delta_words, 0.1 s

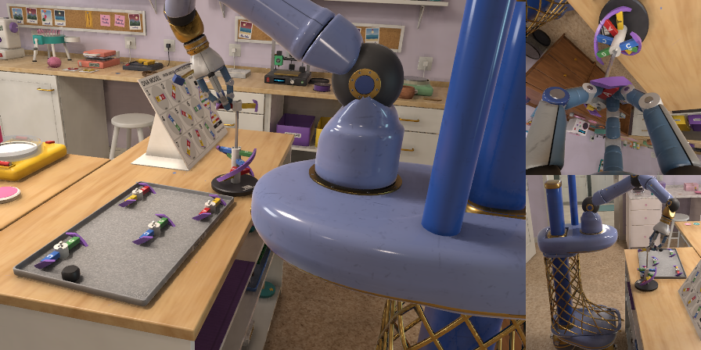R -86 270 1149, 44 89 9, -18 -2 98, 6, tips 0 -22 146, 5 2 146, -5 2 146. Base. Camera 1270, 2 38 93, 100 -4 0

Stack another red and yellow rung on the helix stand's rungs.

R down 7 tipaway 0 open 13t500521489i472485476m528484476 B500500500
